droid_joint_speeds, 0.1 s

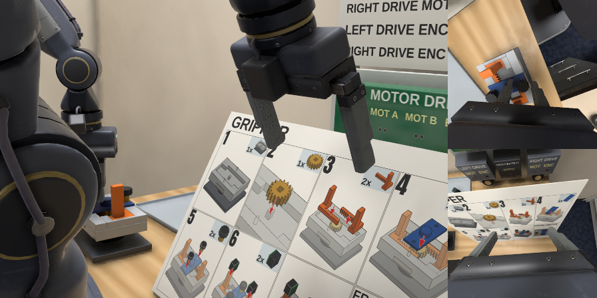R joints -4 -14 3 130 -30 44 22, 352 -240 272, 43 0 -91, -1 -100 0, 110. L joints 11 16 7 135 -42 34 -91, 303 241 101, 0 0 -100, -84 54 0, 39. Torso joints 532. Base. Camera -29 -571 379, 61 76 -22, 79 -62 1

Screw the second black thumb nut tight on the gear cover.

[0.00, 0.00, 0.00, 0.00, 0.00, 0.00, 0.00, 0.00, -0.16, -0.02, -0.21, 0.00, 0.08, -0.03, 1.08, 0.65, 0.000, 0.000, 0.000, 0.00]
